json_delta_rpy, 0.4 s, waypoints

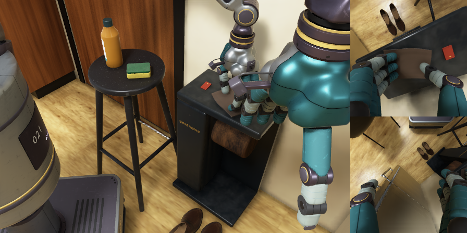R 740 -270 344, 0 0 -100, 0 100 0, 202, tips 0 -119 232, 37 116 235, 0 116 235, -37 116 235. L 816 294 31, 0 0 -100, -34 94 0, 73, tips 0 52 232, 37 -49 234, 0 -49 234, -37 -50 234. Camera 510 -606 781, 6 73 -68, 100 -9 -1

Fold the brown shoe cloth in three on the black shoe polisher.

{"right": {"position": {"x": 0.2, "y": 0.2, "z": 0.0}, "thumb": {"thumb_x": 0.0, "thumb_y": 0.1, "thumb_z": 0.0}, "index": {"index_x": 0.0, "index_y": -0.1, "index_z": 0.0}, "middle": {"middle_x": 0.0, "middle_y": -0.1, "middle_z": 0.0}, "ring": {"ring_x": 0.0, "ring_y": -0.1, "ring_z": 0.0}}, "left": {"position": {"x": 4.4, "y": -7.8, "z": -3.0}, "rotation": {"roll": -0.1, "pitch": 0.1, "yaw": -8.5}, "grip": 0.37, "thumb": {"thumb_x": 0.0, "thumb_y": -0.5, "thumb_z": 0.0}, "index": {"index_x": 0.0, "index_y": 0.0, "index_z": 0.1}, "middle": {"middle_x": 0.0, "middle_y": -0.6, "middle_z": 0.3}, "ring": {"ring_x": 0.0, "ring_y": -0.6, "ring_z": 0.2}}}
